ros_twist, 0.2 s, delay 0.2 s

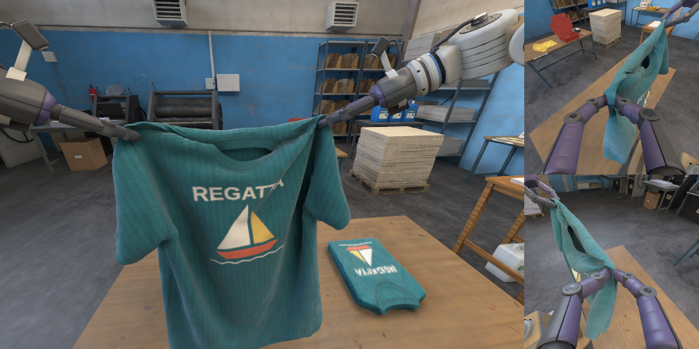R 479 -242 739, 49 71 -50, 82 -57 0, 0, tips 0 -9 147, 0 7 148. L 470 124 732, 49 -71 -50, -82 -57 0, 0, tips 0 6 147, 0 -9 148. Base. Head -13 24. Camera 105 -21 804, 89 -20 -41, -22 -98 0

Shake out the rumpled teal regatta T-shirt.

right_twist: {linear: {x: -0.043, y: -0.002, z: -0.069}, angular: {x: 0.00, y: 0.00, z: 0.00}}
right_gripper: {position: 0.000}
right_thumb: {thumb_x: 0.000, thumb_y: 0.000, thumb_z: 0.000}
right_index: {index_x: 0.000, index_y: 0.000, index_z: 0.000}
left_twist: {linear: {x: -0.042, y: 0.000, z: -0.071}, angular: {x: 0.00, y: 0.00, z: 0.00}}
left_gripper: {position: 0.000}
left_thumb: {thumb_x: 0.000, thumb_y: 0.000, thumb_z: 0.000}
left_index: {index_x: 0.000, index_y: 0.000, index_z: 0.000}
cmd_vel: {linear: {x: 0.000, y: 0.000}, angular: {z: 0.00}}
head: {pan: 0.00, tilt: 0.00}
